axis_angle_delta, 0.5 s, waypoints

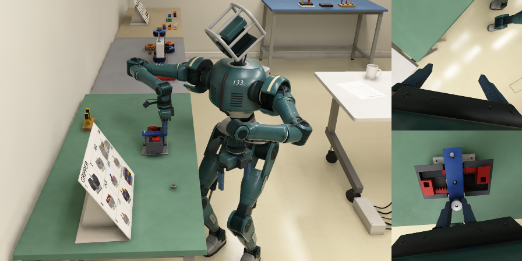R 305 -219 103, 0 0 -100, -66 -75 0, 24. L 550 325 173, 0 0 -100, -96 28 0, 110. Base. Camera 1655 976 1046, -71 -53 -46, -60 80 1

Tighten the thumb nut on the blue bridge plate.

right position: 0.0 0.0 0.0; rotation: 0.00 0.00 -1.00 23.5; gripper: 1.0
left position: 0.0 -0.1 0.0; rotation: 0.56 -0.19 -0.80 0.4
base: 0.0 0.0 0.0
